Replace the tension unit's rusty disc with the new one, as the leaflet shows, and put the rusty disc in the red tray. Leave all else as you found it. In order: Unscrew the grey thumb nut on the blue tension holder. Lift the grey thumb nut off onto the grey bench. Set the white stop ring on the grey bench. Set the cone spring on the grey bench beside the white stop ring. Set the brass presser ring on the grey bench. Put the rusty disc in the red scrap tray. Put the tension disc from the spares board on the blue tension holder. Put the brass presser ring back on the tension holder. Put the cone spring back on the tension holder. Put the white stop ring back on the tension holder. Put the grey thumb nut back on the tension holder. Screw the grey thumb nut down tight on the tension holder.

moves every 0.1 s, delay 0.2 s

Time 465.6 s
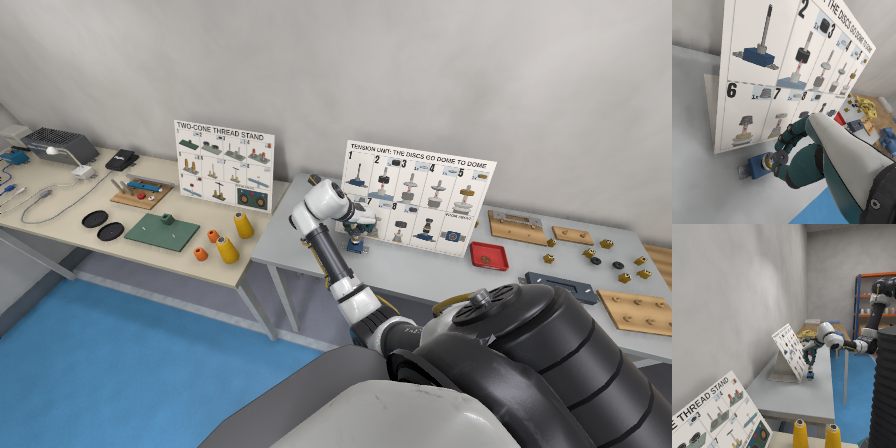C550 R512651372500600500589500546017t516530624i525560625m507563625r490543556l478542551e517630289 E468550

R500499498500506500500
hold
hold
Rt502516495i498493498m499491497
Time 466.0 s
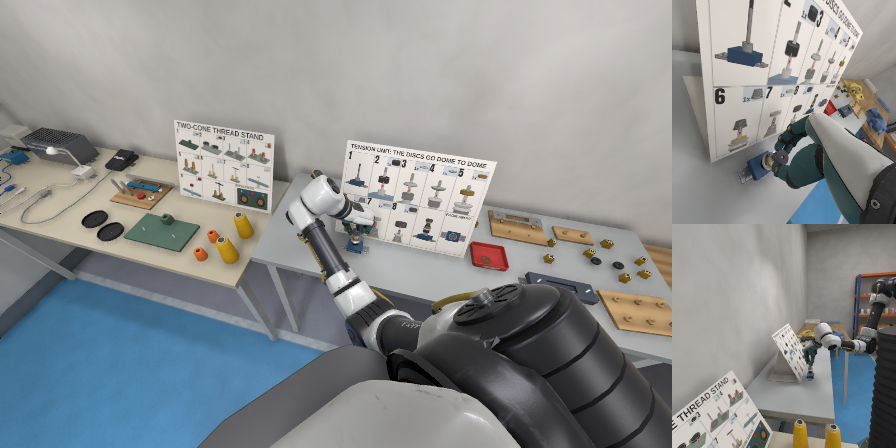C550 R512651372500600500594500534017t516530624i525560625m507563625r490543556l478542551e515629292 E468550

Rt500505499i499497499m500497499
Rt500499500i500501500m500501500
Rt499497500i500503500m500503500
Rt500495500i500505500m500505500
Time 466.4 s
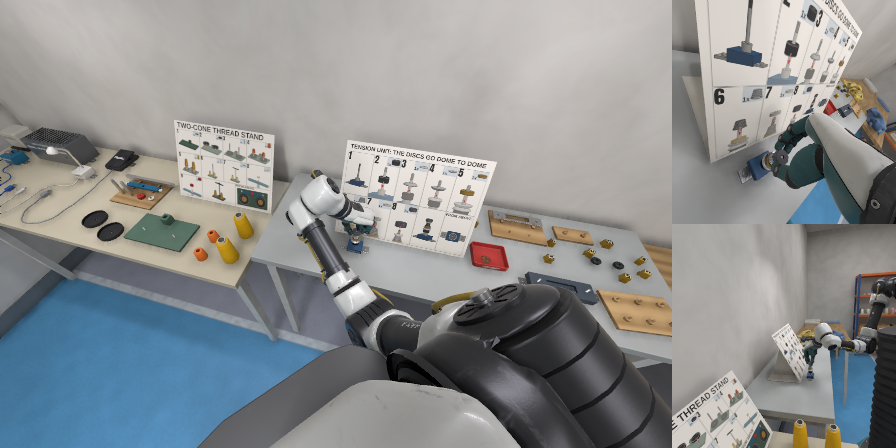C550 R512651372500600500594500534018t516529624i524561625m507564625r490543556l478542551e515629292 E468550

Rt499488500i500514500m500512500r500498504l501498502
R499498499t499491500m500509500r500499504l500499502
Ri499508500r500498507l501498505
Rt500499500l500499504
